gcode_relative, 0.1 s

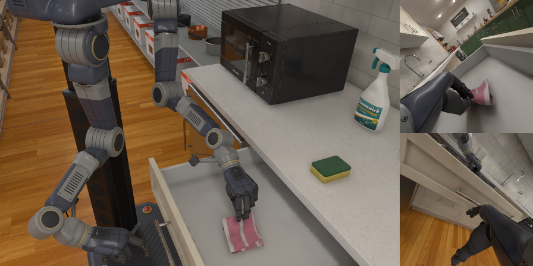R 253 -398 2, 22 13 -97, 84 48 26, 96, tips 15 -13 123, 24 106 124, 7 106 125, -10 40 66, -22 39 59. L 510 -187 54, 29 -29 -91, -64 65 -41, 0, tips 14 -37 125, 24 -48 125, 6 -47 124, -10 -43 56, -22 -42 51. Camera 664 -846 783, -33 77 -55, 92 39 0

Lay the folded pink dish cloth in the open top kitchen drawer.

T2 G91 G1 X-5.3 Y5.6 Z-6.5 A0.2 B0.1 C0.0 S0.5
